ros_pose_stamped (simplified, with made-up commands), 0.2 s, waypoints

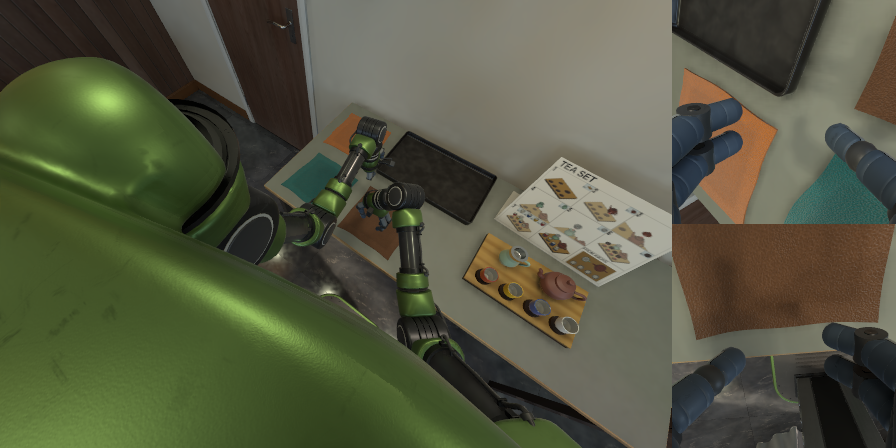R 441 152 148, 0 -2 -100, 1 -100 2, 50, tips 0 -34 145, 12 32 146, -12 34 147. L 660 276 142, 57 2 -82, -79 -24 -56, 53, tips 0 36 145, 12 -35 147, -12 -34 147. Base. Head 37 65. Camera 82 38 892, 33 25 -91, 61 -80 0
right_pose: {position: {x: 0.4411, y: 0.1525, z: 0.1478}, orientation: {x: 1.000, y: 0.005, z: 0.001, w: 0.008}}
right_gripper: {position: 0.0497}
right_thumb: {thumb_x: 0.0000, thumb_y: -0.0338, thumb_z: 0.1451}
right_index: {index_x: 0.0115, index_y: 0.0325, index_z: 0.1464}
right_middle: {middle_x: -0.0115, middle_y: 0.0336, middle_z: 0.1471}
left_pose: {position: {x: 0.6603, y: 0.2757, z: 0.1425}, orientation: {x: -0.753, y: 0.586, z: -0.229, w: 0.194}}
left_gripper: {position: 0.0531}
left_thumb: {thumb_x: 0.0000, thumb_y: 0.0357, thumb_z: 0.1453}
left_index: {index_x: 0.0115, index_y: -0.0346, index_z: 0.1466}
left_middle: {middle_x: -0.0115, middle_y: -0.0344, middle_z: 0.1469}
base: {forward: 0.0000, left: 0.0000, turn_left: 0.000}
head: {pan: 0.651, tilt: 1.140}

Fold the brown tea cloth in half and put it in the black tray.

right_pose: {position: {x: 0.4415, y: 0.1519, z: 0.1470}, orientation: {x: 1.000, y: 0.005, z: 0.001, w: 0.008}}
right_gripper: {position: 0.0500}
right_thumb: {thumb_x: 0.0000, thumb_y: -0.0339, thumb_z: 0.1451}
right_index: {index_x: 0.0115, index_y: 0.0318, index_z: 0.1464}
right_middle: {middle_x: -0.0115, middle_y: 0.0335, middle_z: 0.1471}
left_pose: {position: {x: 0.6607, y: 0.2257, z: 0.1425}, orientation: {x: -0.867, y: 0.432, z: -0.216, w: 0.119}}
left_gripper: {position: 0.0524}
left_thumb: {thumb_x: 0.0000, thumb_y: 0.0350, thumb_z: 0.1453}
left_index: {index_x: 0.0115, index_y: -0.0350, index_z: 0.1465}
left_middle: {middle_x: -0.0115, middle_y: -0.0350, middle_z: 0.1468}
base: {forward: -0.0002, left: 0.0005, turn_left: 0.000}
